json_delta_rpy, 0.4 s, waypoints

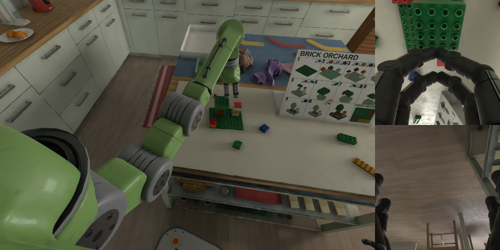R 306 -528 824, 3 -21 -98, 99 12 0, 126, tips 18 -74 147, 18 74 147, -18 74 147, -18 -74 147. L 682 79 1012, 7 -19 -98, 95 33 1, 0, tips 18 4 146, 18 -7 146, -18 -5 147, -18 6 147. Base. Head 24 52. Camera 102 29 1510, 56 25 -79, 40 -92 0

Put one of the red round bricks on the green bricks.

{"right": {"position": {"x": -0.4, "y": 0.0, "z": 0.1}, "index": {"index_x": 0.0, "index_y": -0.1, "index_z": 0.0}, "middle": {"middle_x": 0.0, "middle_y": -0.1, "middle_z": 0.0}, "ring": {"ring_x": 0.0, "ring_y": 0.1, "ring_z": 0.0}}, "left": {"position": {"x": 0.1, "y": -0.4, "z": 2.2}, "rotation": {"roll": -0.2, "pitch": 0.1, "yaw": -0.1}, "thumb": {"thumb_x": 0.1, "thumb_y": -10.6, "thumb_z": -5.5}, "index": {"index_x": 0.0, "index_y": 16.0, "index_z": -7.6}, "middle": {"middle_x": 0.0, "middle_y": 16.0, "middle_z": -8.0}, "ring": {"ring_x": 0.0, "ring_y": -17.9, "ring_z": -9.0}}, "base": {"forward": 0.1, "left": -0.1, "turn_left": 0.0}, "head": {"pan": 0.1, "tilt": 0.0}}
